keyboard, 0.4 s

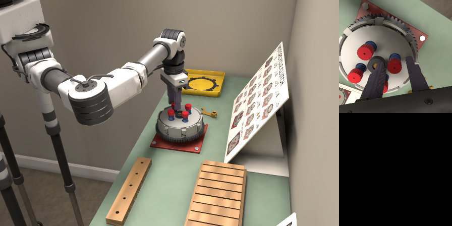R 0 569 978, 0 100 0, -45 0 90, 34. Base. Camera 685, -2 53 85, 100 3 0

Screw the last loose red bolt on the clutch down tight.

> q9 x34
